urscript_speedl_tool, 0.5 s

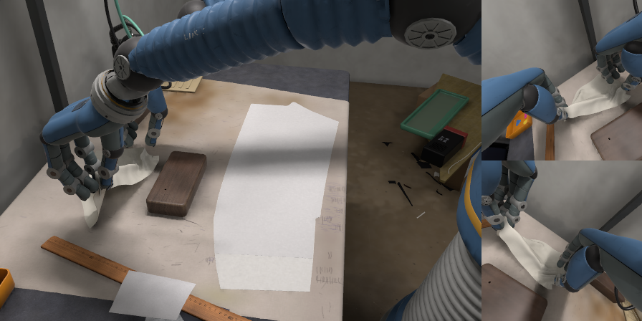R -241 629 946, -2 100 -2, -99 -2 11, 25, tips 26 50 198, 37 100 200, 7 101 200, -23 105 195. L -279 584 737, -1 100 4, 96 2 -28, 0, tips 26 -63 199, 37 -86 201, 7 -82 199, -22 -81 194. Camera 1497, 0 60 80, 100 0 0

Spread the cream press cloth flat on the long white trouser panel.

speedl(in_tool([0.026, -0.001, -0.005, 0.00, 0.00, 0.00]), a=5) # right
rq_move(161) # right
set_thumb([-0.002, -0.011, -0.001]) # right
set_index([0.000, 0.014, -0.003]) # right
set_middle([0.000, 0.011, 0.000]) # right
set_ring([0.001, 0.004, -0.002]) # right
speedl(in_tool([0.003, -0.001, -0.053, 0.00, 0.00, 0.00]), a=5) # left
rq_move(255) # left
set_thumb([0.000, 0.000, 0.000]) # left
set_index([0.000, 0.000, 0.000]) # left
set_middle([0.000, 0.000, 0.000]) # left
set_ring([0.000, 0.000, 0.000]) # left
